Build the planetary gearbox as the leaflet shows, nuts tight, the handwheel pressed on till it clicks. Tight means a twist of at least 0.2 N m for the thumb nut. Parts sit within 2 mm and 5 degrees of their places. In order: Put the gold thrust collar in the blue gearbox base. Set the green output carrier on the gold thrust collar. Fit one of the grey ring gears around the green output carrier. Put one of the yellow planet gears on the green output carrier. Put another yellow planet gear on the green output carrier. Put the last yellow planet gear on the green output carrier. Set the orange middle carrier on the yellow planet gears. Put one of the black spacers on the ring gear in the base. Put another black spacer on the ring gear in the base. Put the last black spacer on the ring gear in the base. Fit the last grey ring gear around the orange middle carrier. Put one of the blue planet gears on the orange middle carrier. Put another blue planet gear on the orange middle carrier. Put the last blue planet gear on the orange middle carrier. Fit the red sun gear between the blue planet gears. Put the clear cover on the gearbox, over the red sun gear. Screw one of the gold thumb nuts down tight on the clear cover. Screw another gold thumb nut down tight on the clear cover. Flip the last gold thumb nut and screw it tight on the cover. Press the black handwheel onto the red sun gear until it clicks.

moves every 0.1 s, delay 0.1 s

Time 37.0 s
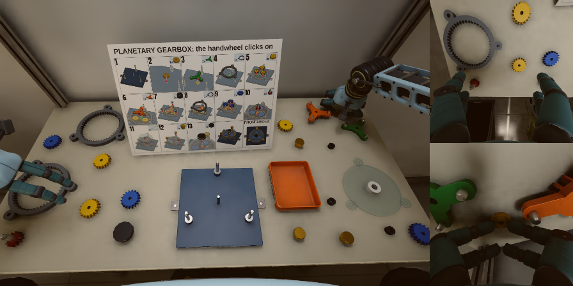C556 R609629376519593533413500549016t519484609i519516609m481509606r481491606e607551287 L407597290500600500600500502112t519566631i519434631m481434631r481566631e376557222 E499556

hold
Rt500505497i500493495m500500501r500499500
Ri500492495
R500500499t500506497m500499500r500500501
Rt500504498i500494496m500501501r500498501
Rt500502499i500497498m500501500r500499500
Rt500499500i500499500m500501500r500500499
R500499499t500498500i500502500m500502500r500499500
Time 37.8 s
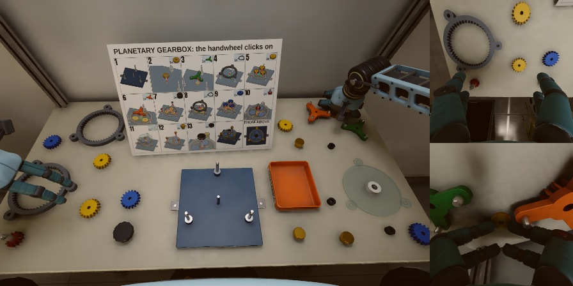C556 R607629376518593533413500548016t519483609i519516609m481510606r481490605e607551287 L407597290500600500600500502112t519566631i519434631m481434631r481566631e376557222 E499556

Rt500495500i500505500m500504500r500496500
R500494499t500491501i500510501m500512502r500488502
R500486499i500508501m500512503r500488503
R502471496498503502500t500496500i500505500m500510503r500490503
R504454492494509504500m500506502r500494502
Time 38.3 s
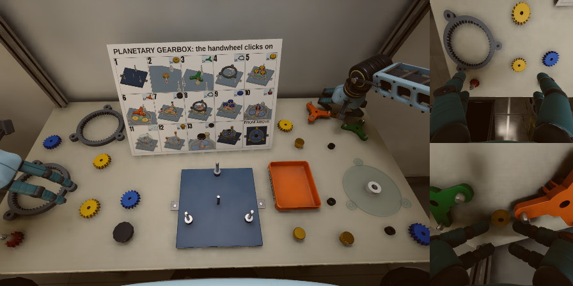C556 R607626375518593532413500549033t519475610i519524610m481521608r481479608e608549286 L407597290500600500600500502112t519566631i519434631m481434631r481566631e376557222 E499556

R510440483489515507500r500496501
R516432472485520511500e506472492
R523434460483523513500m500501500e510475488
R529441449483525515500m500501500e516480479
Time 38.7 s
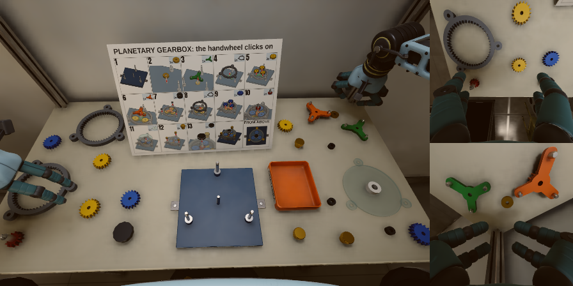C556 R611609370515597520422499562033t519475609i519525609m481524609r481476609e610544284 L407597290500600500600500502112t519566631i519434631m481434631r481566631e376556222 E499556

R530454445485523514500e519487476
R529470447488518512500
R522487459492512508500
R514501475495506505500
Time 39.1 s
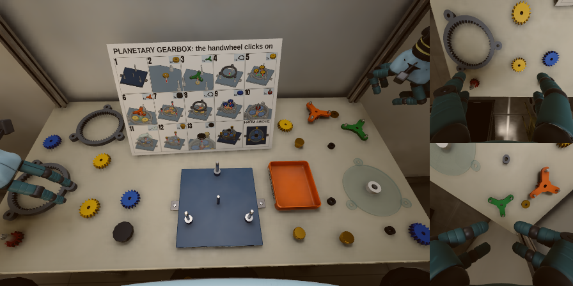C556 R619595353503600503438499579033t519475609i519525609m481524609r481475609e616538276 L407597290500600500600500502112t519566631i519434631m481434631r481566631e375557222 E499556

R506508488
hold
hold
hold
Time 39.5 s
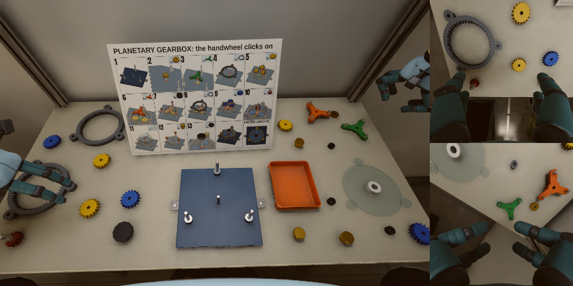C556 R622597349500600500441500581033t519475609i519525609m481524609r481475609e619539272 L407597290500600500600500502112t519566631i519434631m481434631r481566631e375556222 E499556

hold
hold
B500499501
B501496511
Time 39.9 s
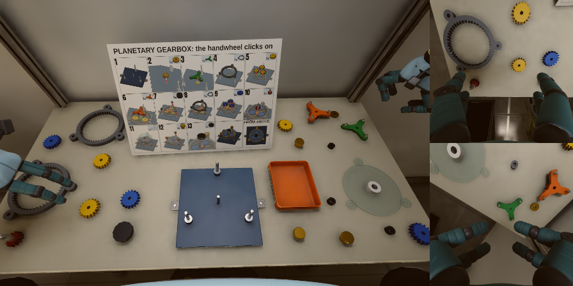C556 R622597349500600500441500581033t519475609i519525609m481524609r481475609e619539272 L407597290500600500600500502112t519566631i519434631m481434631r481566631e375556222 E499556

B503489529
B505482546
B506479553
B506480549
